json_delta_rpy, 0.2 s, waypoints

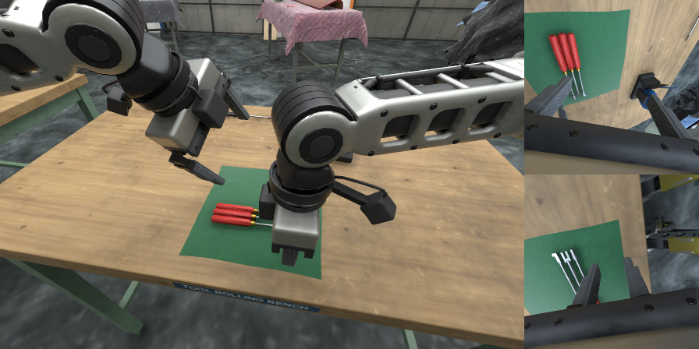R 301 -31 899, 1 0 -100, -99 12 -1, 34. L 417 71 1000, 39 -37 -84, 82 -27 50, 110. Base. Camera 123 4 1208, 73 3 -68, 5 -100 0

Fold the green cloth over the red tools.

{"right": {"position": {"x": -0.1, "y": -0.1, "z": -0.5}}, "left": {"position": {"x": -27.4, "y": 19.3, "z": -18.6}, "rotation": {"roll": 6.1, "pitch": 9.7, "yaw": 5.8}}, "base": {"forward": -0.1, "left": 0.1, "turn_left": 0.0}}
